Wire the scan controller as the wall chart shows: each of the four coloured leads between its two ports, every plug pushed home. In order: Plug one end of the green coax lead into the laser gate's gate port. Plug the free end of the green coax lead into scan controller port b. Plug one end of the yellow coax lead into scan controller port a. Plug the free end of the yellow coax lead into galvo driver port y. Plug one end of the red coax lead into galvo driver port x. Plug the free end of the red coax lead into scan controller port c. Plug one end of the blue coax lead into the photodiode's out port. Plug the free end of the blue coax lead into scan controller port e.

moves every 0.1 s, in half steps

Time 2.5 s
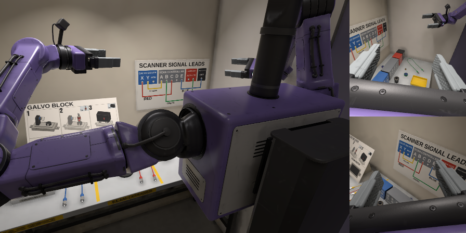C524 R564541488416508553546458579094e586482400 L448528423574507566565513426094e424557312

R501442502e500444500 L501442502e500444500
R500446500e499446503 L500448500e500446500
R500454500e500446507 L500454500e501450497
R500464500e499454510 L500464500e502458496
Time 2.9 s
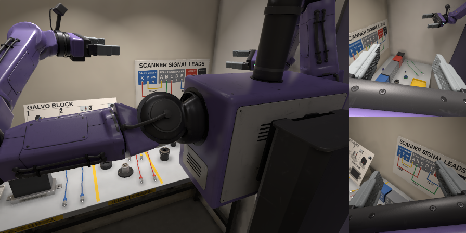C524 R564531488416508553546458579094e586474400 L448518423574507567565513426094e424548312

R500478500e500468509 L500476500e501472497
hold
L500496500
hold
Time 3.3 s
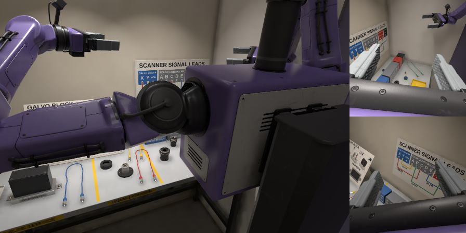C524 R564529488416508553546458579094e586470401 L448515423574507567565513426094e424544312

hold
L501498502
L504494507501500497500
L511490519500498491500
L519484537498496485500
